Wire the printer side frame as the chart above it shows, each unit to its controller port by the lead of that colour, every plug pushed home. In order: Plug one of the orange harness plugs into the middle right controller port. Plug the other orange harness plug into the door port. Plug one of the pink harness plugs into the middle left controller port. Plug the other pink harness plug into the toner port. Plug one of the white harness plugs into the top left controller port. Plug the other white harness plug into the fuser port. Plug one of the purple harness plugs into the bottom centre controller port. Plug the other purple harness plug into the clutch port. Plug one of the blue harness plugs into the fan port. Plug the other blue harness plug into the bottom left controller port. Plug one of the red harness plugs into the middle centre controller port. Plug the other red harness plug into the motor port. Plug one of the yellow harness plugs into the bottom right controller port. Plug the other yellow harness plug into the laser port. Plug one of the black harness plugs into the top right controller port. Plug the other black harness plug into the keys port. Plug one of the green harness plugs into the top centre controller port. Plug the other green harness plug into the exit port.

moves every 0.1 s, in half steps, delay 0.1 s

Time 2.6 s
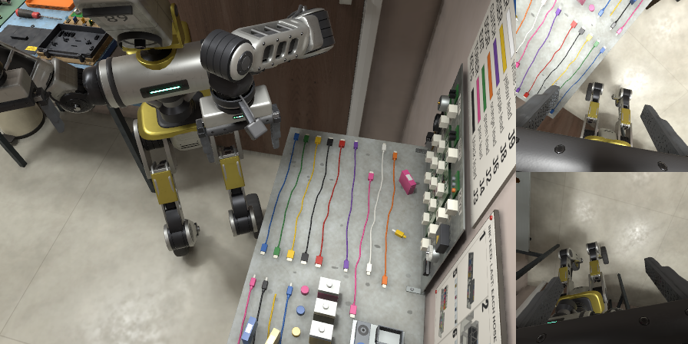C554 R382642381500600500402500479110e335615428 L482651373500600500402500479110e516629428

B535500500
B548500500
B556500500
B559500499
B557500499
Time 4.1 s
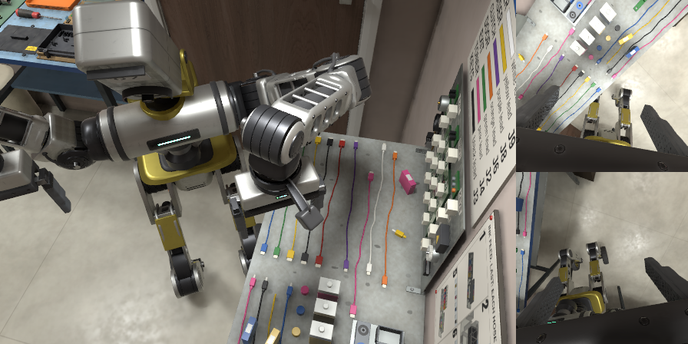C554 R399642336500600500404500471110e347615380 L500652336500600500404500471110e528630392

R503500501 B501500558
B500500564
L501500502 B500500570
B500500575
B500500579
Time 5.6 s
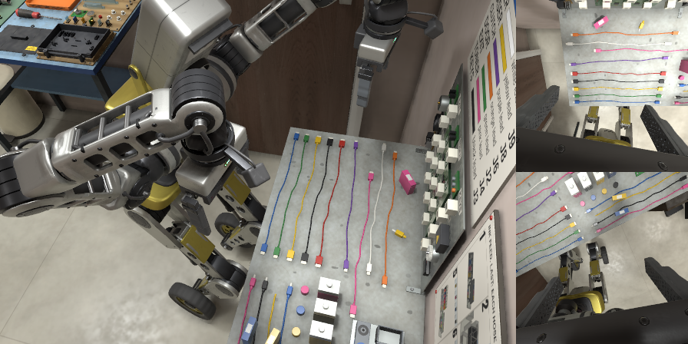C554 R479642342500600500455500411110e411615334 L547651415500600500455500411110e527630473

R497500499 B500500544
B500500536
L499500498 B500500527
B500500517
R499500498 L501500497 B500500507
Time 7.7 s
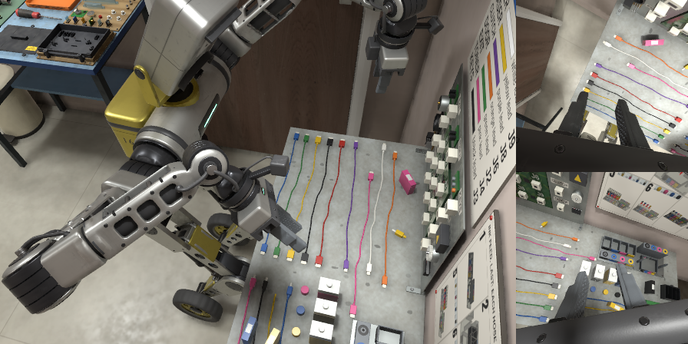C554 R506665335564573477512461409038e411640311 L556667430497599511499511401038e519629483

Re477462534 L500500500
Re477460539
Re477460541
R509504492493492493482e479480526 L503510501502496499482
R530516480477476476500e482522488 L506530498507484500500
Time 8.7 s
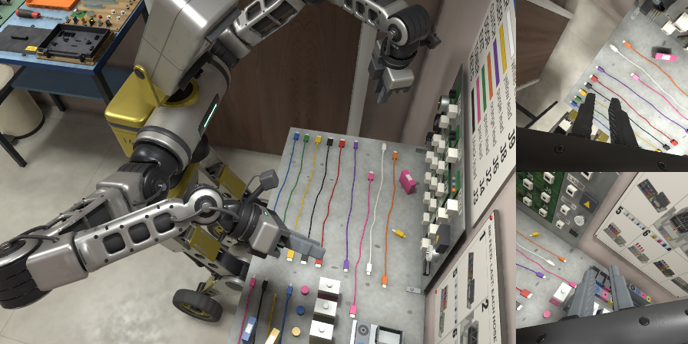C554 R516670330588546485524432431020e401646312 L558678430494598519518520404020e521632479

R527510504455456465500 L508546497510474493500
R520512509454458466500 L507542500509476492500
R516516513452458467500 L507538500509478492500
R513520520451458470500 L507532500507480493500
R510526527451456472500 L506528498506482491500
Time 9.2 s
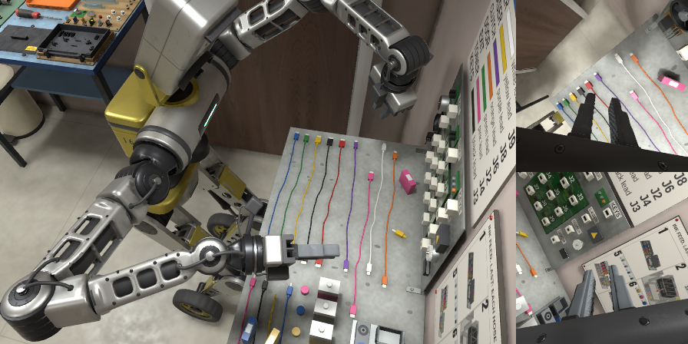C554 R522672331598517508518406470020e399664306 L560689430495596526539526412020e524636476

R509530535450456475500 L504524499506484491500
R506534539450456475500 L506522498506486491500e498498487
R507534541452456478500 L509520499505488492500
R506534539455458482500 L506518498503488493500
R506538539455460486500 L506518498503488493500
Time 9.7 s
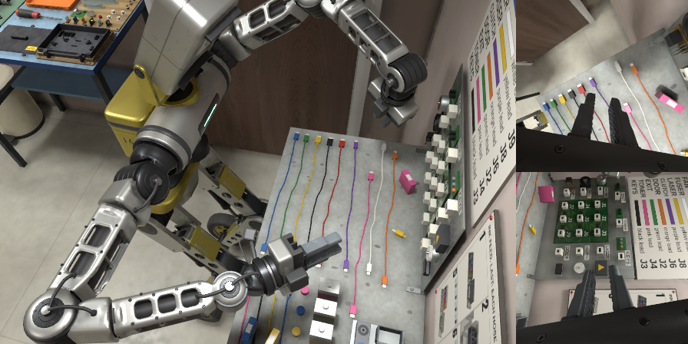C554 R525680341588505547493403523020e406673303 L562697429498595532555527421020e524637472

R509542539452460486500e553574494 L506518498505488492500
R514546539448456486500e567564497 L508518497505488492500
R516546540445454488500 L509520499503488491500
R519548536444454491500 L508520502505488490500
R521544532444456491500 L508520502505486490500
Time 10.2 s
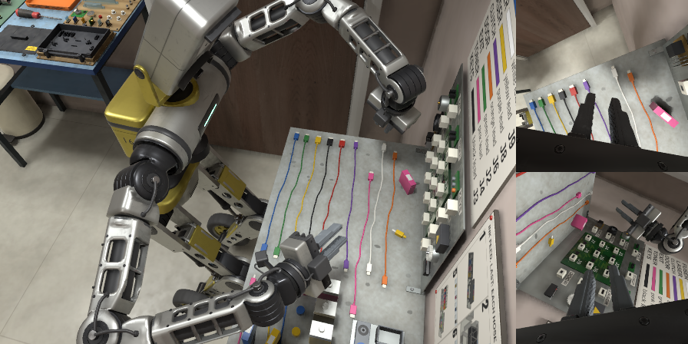C554 R528691351566522572466424555020e422692302 L563702429501594535566525429020e525638470

R522542526443456494500 L509520499505486490500
R522542519443456497500 L511520498504486488500e510518493
R525540512442458499500 L512522500504484488500
R529538505442460502500 L512522500504484488500
R532538498439462506500 L513524498506484487500
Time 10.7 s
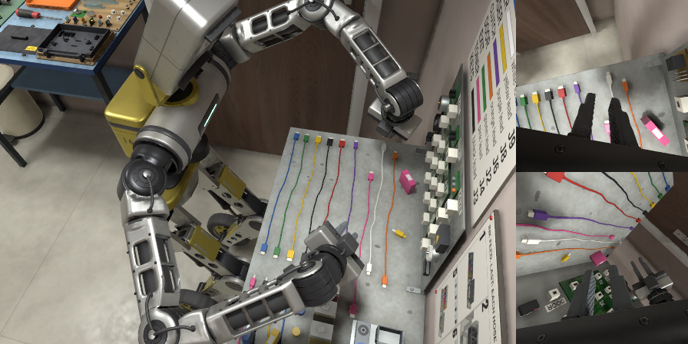C554 R534703358537559572438458566020e447695305 L566707429506592539577521440020e526641467

R532538494439462509500e590456535 L513524498506484487500e509522485
R528536489437464510500e583450539 L514524500506484487500e511528488
R528536481438468512500 L516524502506484487500e508524487
R528536477438470514500 L516524499506484487500
R527534473437472517500 L516524499507484488500
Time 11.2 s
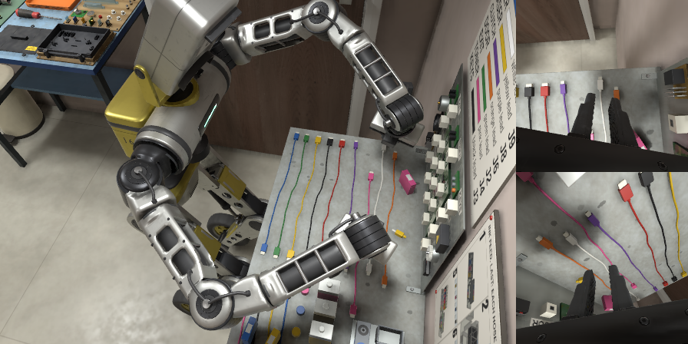C554 R542713355511593536418487556020e471684315 L570714429510588545587514453020e528647463

R525530469435472518500 L516526502507484488500
R524530467435474518500e557458565 L516524502506486487500e500512488
R524528467437476520500e552460569 L514524503506486487500e508530490
R525522472440478518500e548464574 L513520501505486490500
R524518477444480517500e541482574 L513520501503488491500
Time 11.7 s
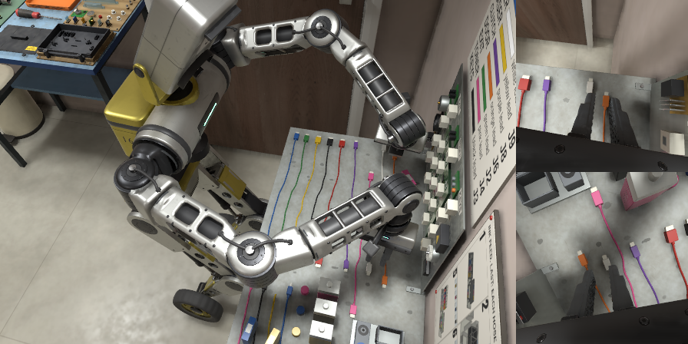C554 R549721347491597479407499537020e488674332 L574720429514584552594505467020e529653458

R520508482456484512500 L510512501503490491500
R514506488467488507500 L507512500503492493500
R508504495482492505500
hold
hold
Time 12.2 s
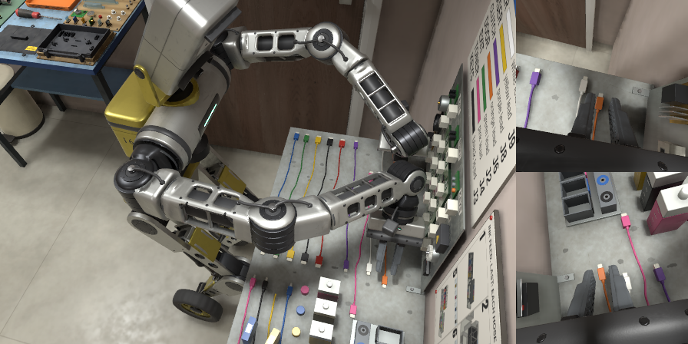C554 R554723343486582444403500525020e495672346 L576724429514582555597500475020e529657455

hold
R502514496 L501512502500498500500
R505528492 L502526503502496499500
R506542494 L501540502e506530498
R502544499 L500544500e508536502
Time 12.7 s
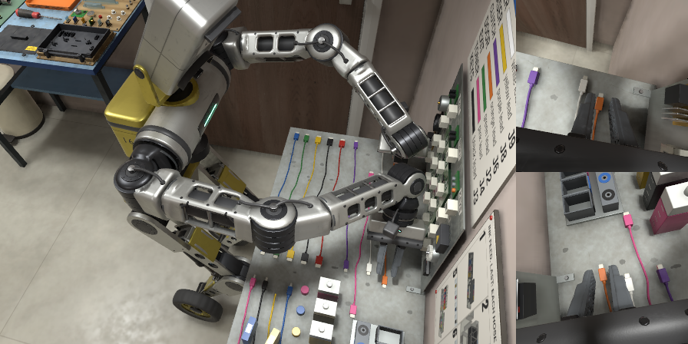C554 R554726342486582444403500524020e495673346 L576726429514582556597500476020e530659455

R501534502 L500534500e505526504
R500520500 L500518500e503514501
R500508500501498497500 L499506498
hold
hold
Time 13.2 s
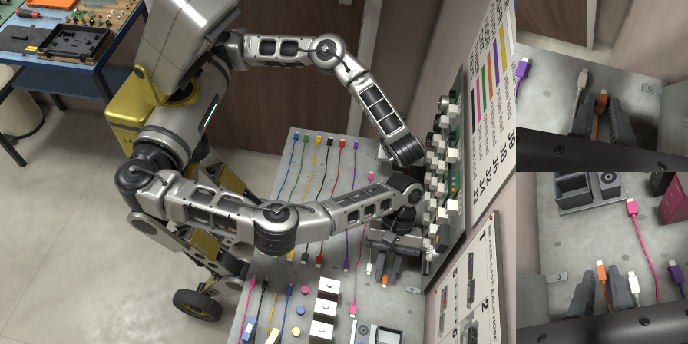C554 R555733342487582444403500524019e495677347 L576733429513582556597500477020e531665455

R500502500501500502480 L500502500500500500480
hold
R500500500500500500500
hold
hold
hold
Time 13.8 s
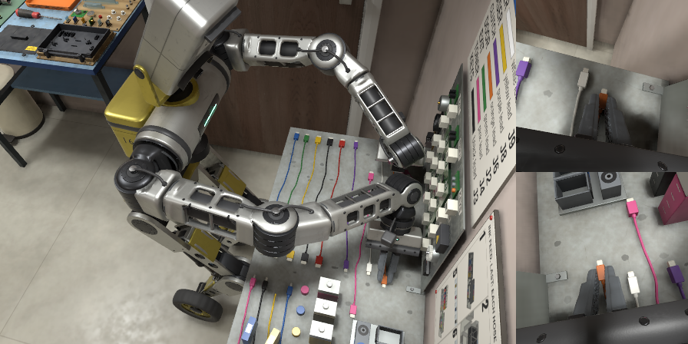C554 R554733342487582444403500523010e495677346 L576733429513582556597500477010e531665455

R497472499 L498474501
R496448501500496500500 L496446501500504500500
R498456501500476500500 L496434498498524501500
R501484502500454500500 L500440493498548501500
R506498506500444500500 L501444487500558500500
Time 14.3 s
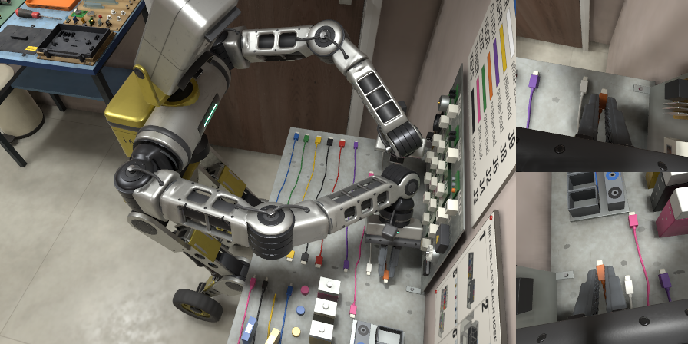C554 R554726342493582443401500512010e494673343 L576723429520582554594500465010e530658458

R508498512500442500500 L497444485500558500500
R509500518500442500500 L497444478500558500500
R510502522500442500500 L497444471500560500500
R513500527500442500500 L496444464500560500500
R517500534500444500500 L495442460500558500500
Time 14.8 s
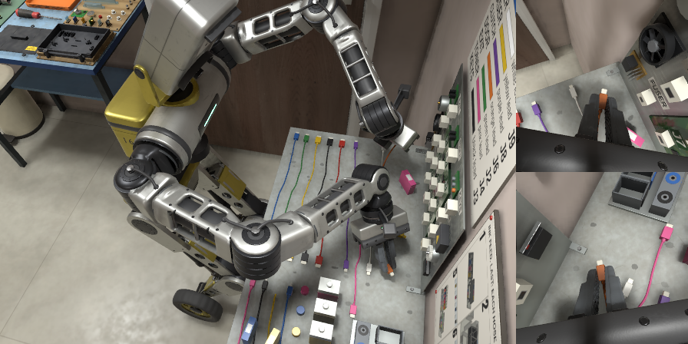C554 R556726346521582447407500464010e487669332 L575710424544582537565500424010e528644468

R521500539500444500500 L495444453500558500500
R520502542500442500500 L495446448500560500500
R521500543501442502500 L493444445500560500500e488476518
R521498546500442500500 L488446441500560500500
R516494547502442499500 L483454434500558500500
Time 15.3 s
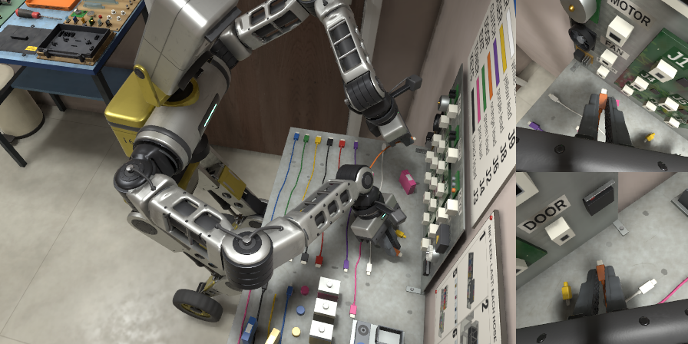C554 R562726357547582467442500418010e484668328 L573693410557582506510500401010e525637475

R513488542502446499500 L483470430500556500500
R510472512500462500500 L487514429500540500500
R510458479500480500500 L494558432500520500500
R507458467 L498570446500508500500
R505468471 L500552464
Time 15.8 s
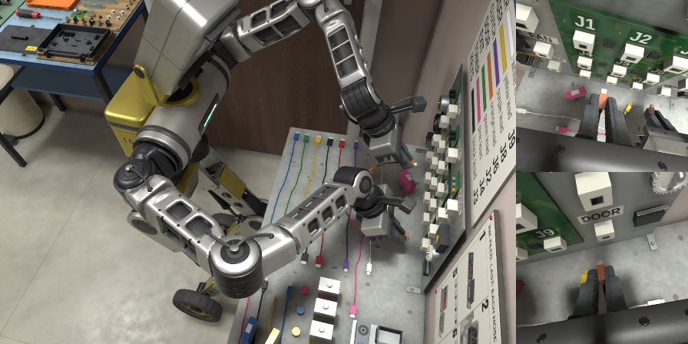C554 R565719360556582485474500403010e480666323 L570696392556582486475500403010e526639471

R502482484 L502526484
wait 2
R500500500 L500500500
hold
R502500499500498500500
R511500498
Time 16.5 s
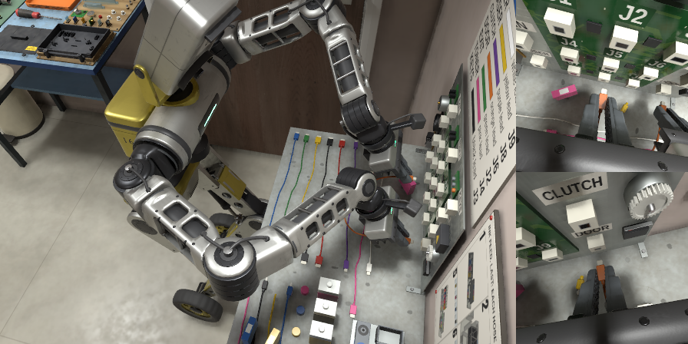C554 R565716357555582485474500404010e478665322 L570701388556582485475500403010e527643466

R518500495
R520500494
R517500494
R514500496
R515498497
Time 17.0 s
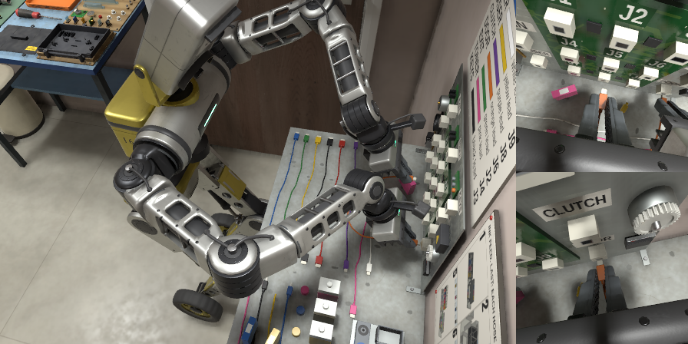C554 R569716356555582486475500403010e479665323 L570701388556582485475500403010e527643466

R517500496
R518500495499500498500
R516500495
R512500497
R514500496
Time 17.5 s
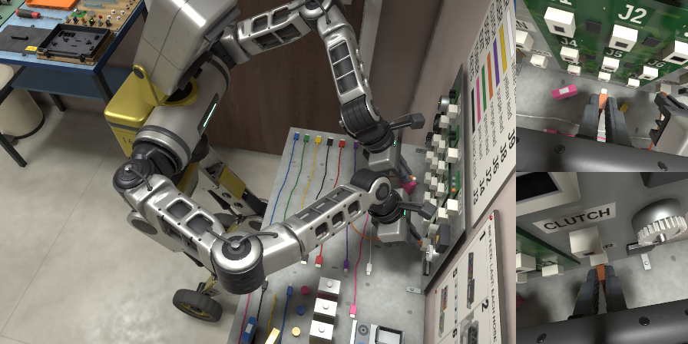C554 R571716356554583486475500403010e481666325 L570700388556582485475500403010e527643466

hold
hold
R506500498
R498500501499500496514
R498500501501500497510
R498500501
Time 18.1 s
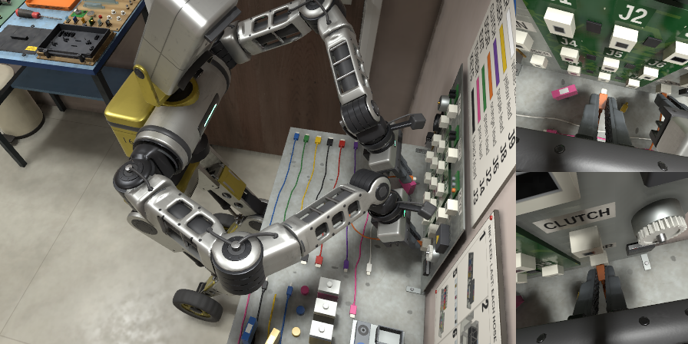C554 R571716356555582485475500403014e481666324 L570701388556582485475500403010e527643466

hold
R496498501
R483478504
R471458500 L498500494
R466460463 L490498456
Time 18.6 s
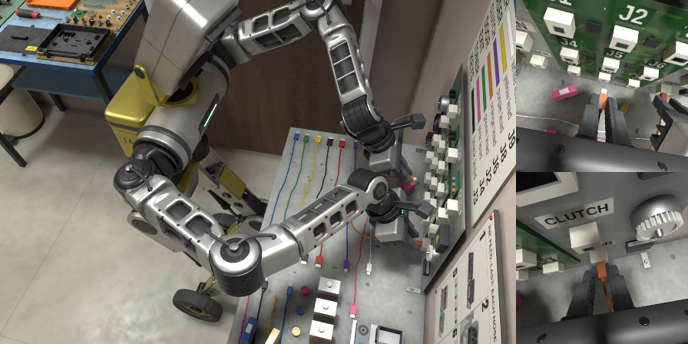C554 R570716356555582486475500403020e479665323 L570701388556582485475500403010e527643466

R467478424 L487498418
R477492424 L495502420
R488498453 L508504450
R498500482 L511502481
L506500494
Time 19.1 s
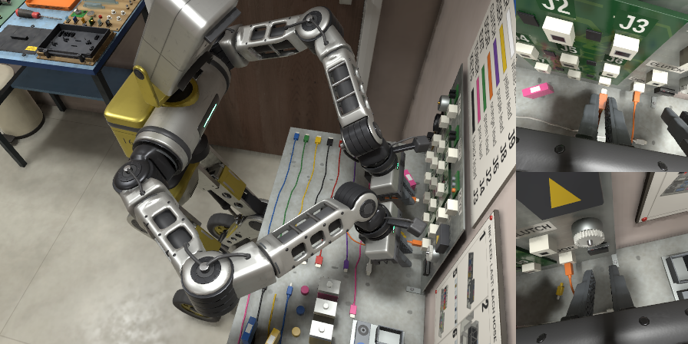C554 R562708343555582486475501403020e469663315 L569701374555582486475500403010e524647452

hold
hold
hold
hold
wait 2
L512500497
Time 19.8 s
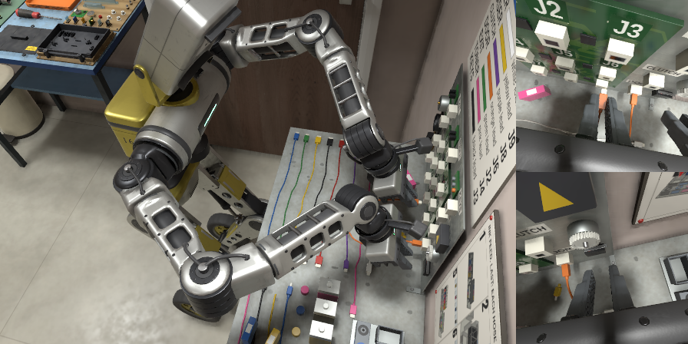C554 R563709342555582486475500403020e469664315 L570701373556582485474500403010e524647451

L523500495
L523502495
L518502495
L516500495
L517500496
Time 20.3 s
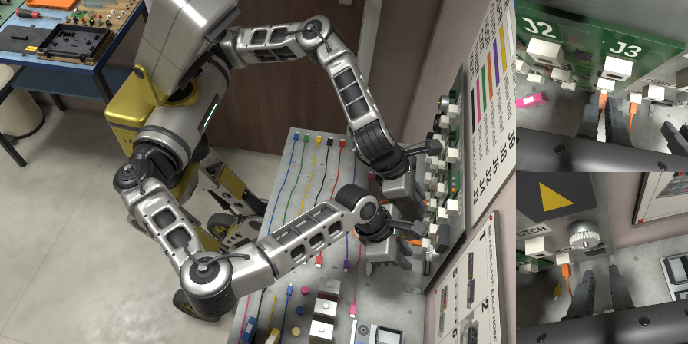C554 R562709342555582486475500403020e469664315 L574701372555582486475500403010e524649449

L519500497
L521498496
L518498498
L519498497
hold
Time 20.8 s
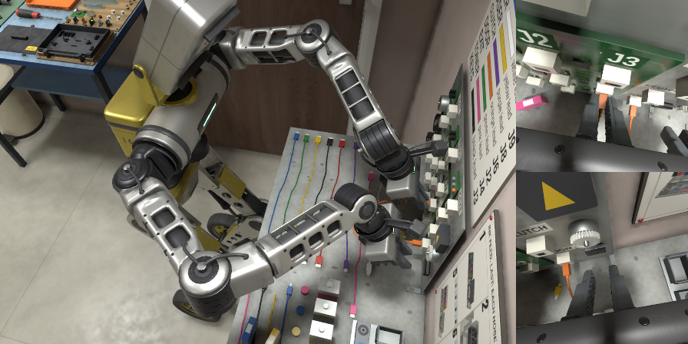C554 R562708342555582486475500403020e469664315 L575701371554583486474500403010e524651447

hold
L510500501
L504500502497500495514
L501500502498500497510
hold
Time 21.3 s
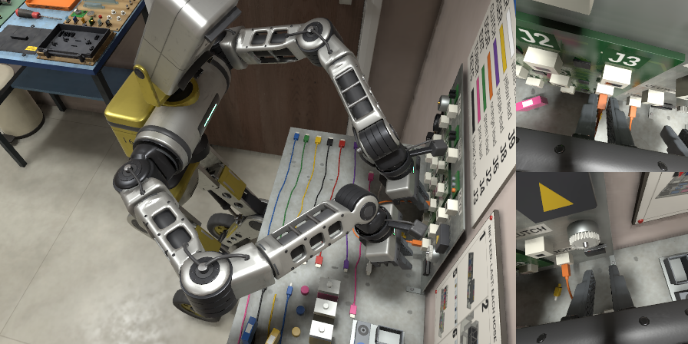C554 R563709342555582486475500403020e469664315 L576701372555582485475500403024e524650448

hold
L497496502
R500498500 L484478505
R497496495500502500500 L472464511500496500500
R483486478500516500500 L475480538500482500500
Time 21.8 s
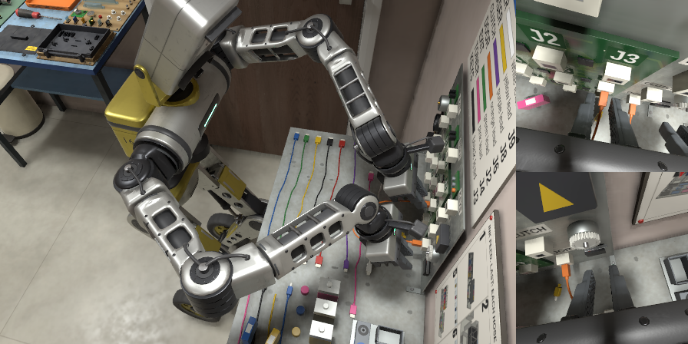C554 R563709342555582486474500403020e469663315 L574698372555582485475500403020e524649449

R465480458498534501504 L484512568500468500505e500472533
R454488451499548503500 L491524582500456500500
R449500452501554502500 L488522580500448500500
R448508453501556502500 L482522574501446502500
R448510457502556503500e491490497 L478522572501446502500
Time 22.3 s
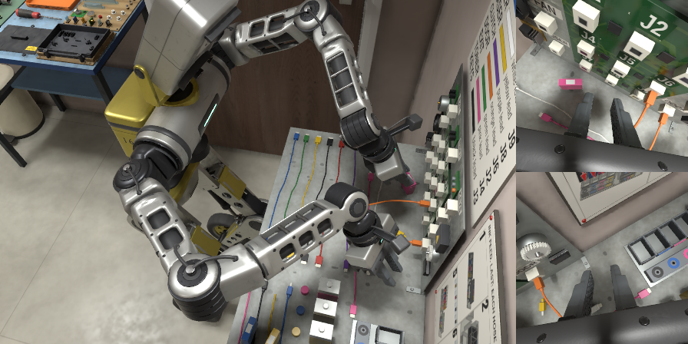C554 R552706331546583467441500419024e465661313 L569701390557582505510499401025e523642456

R453510464502558503500 L479518566501446502500
R457508471501558502500 L479516559500444500500
R462510479501556502503 L481518551502444499503
R468512488504556502500 L482518543503446501500
R475512495504556502495 L484518534501446502500
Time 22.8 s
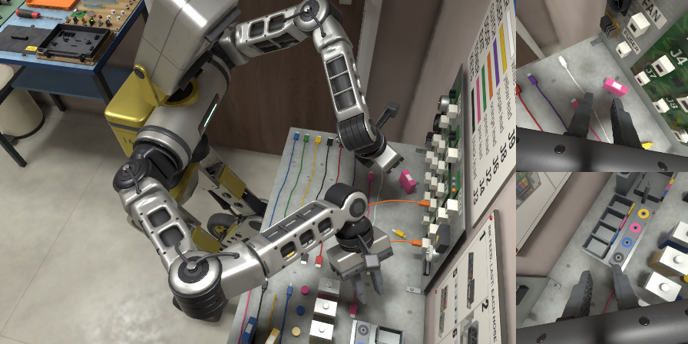C554 R540709323522584451409500460027e466660313 L564706406547582533557500418028e523642457

R484510501503556501500 L485520529500446500495
R488514508501556502500 L484522520500446500500
R490518514501556502500e534498530 L484528513500448500500
R491532515502548499500e530496528 L484542508500454500500
R494546516502538499500e526510521 L484554505500462500500
